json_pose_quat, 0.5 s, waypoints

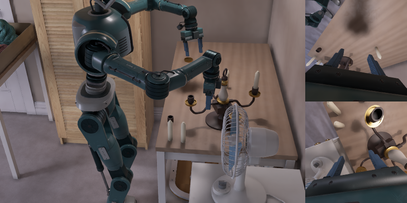R 510 -185 1018, -1 0 -100, 16 99 0, 74. L 451 254 1043, 13 -22 -97, 85 53 0, 72. Base. Camera 398 -1610 1940, -8 84 -54, 100 7 -3
{"right": {"position": [0.510, -0.185, 1.018], "rotation": [0.003, -0.080, -0.997, 0.001], "gripper": 0.074}, "left": {"position": [0.451, 0.254, 1.043], "rotation": [0.113, 0.480, 0.867, -0.065], "gripper": 0.072}, "base": [0.000, 0.000, 0.000]}

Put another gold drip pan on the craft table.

{"right": {"position": [0.621, -0.206, 0.993], "rotation": [0.001, -0.111, -0.994, -0.001]}, "left": {"position": [0.451, 0.254, 1.042]}}
